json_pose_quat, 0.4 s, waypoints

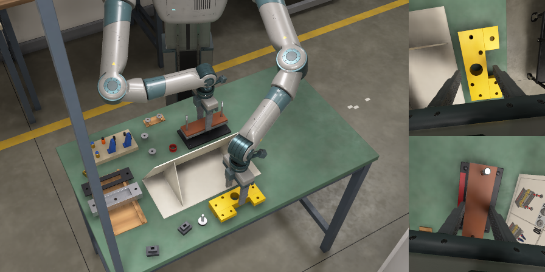R 380 33 64, 0 0 -100, 92 39 0, 55. L 727 113 62, 0 0 -100, 91 41 0, 76. Base. Camera 1651 -117 1506, -64 8 -77, 10 100 2
{"right": {"position": [0.380, 0.033, 0.064], "rotation": [0.000, -0.551, -0.835, 0.001], "gripper": 0.055}, "left": {"position": [0.727, 0.113, 0.062], "rotation": [0.002, 0.542, 0.840, -0.001], "gripper": 0.076}, "base": [0.000, 0.000, 0.000]}

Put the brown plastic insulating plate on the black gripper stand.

{"right": {"position": [0.381, 0.033, 0.061], "gripper": 0.069}}
